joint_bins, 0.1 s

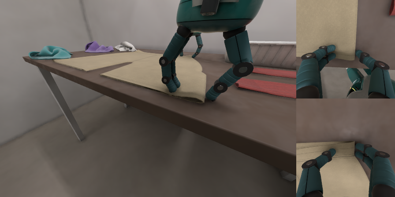R joints 97 69 -57 52 -97 91 -30, 641 -460 18, 3 -3 -100, -82 -58 -1, 50, tips 0 -34 145, 12 33 147, -12 33 147. L joints 121 8 -75 97 -91 91 -31, 299 -173 17, 1 0 -100, -82 -58 -1, 50, tips 0 34 145, 12 -33 146, -12 -33 146. Torso joints 354. Base. Head -22 32. Camera 174 -33 97, 79 -32 -53, -38 -93 0

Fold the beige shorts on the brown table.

128 128 128 127 128 128 128 102 128 129 128 128 127 128 128 128 128 128 128 128 128 128 128 128 101 128 127 128 128 128 128 128 128 128 128 128 128 128 128 128
